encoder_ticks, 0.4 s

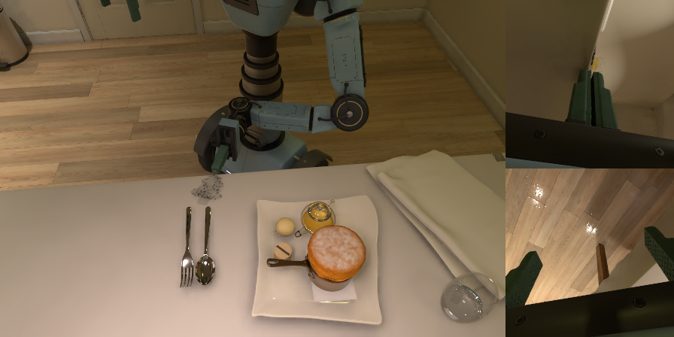R joints 110 30 -83 101 -69 103 -106, 400 -105 284, 0 0 -100, 0 100 0, 110. L joints 19 35 -65 110 -58 -88 4, 458 234 3, 91 42 0, 0 0 100, 1. Torso joints 162. Camera 825 687 684, -47 -43 -77, -65 76 -2
3302,2389,1102,3194,1261,3218,845,110,2262,2451,1311,3297,1385,1049,2099,1,162

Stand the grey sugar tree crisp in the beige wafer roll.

3302,2388,1102,3194,1261,3218,845,110,2266,2469,1323,3334,1413,1052,2075,5,162
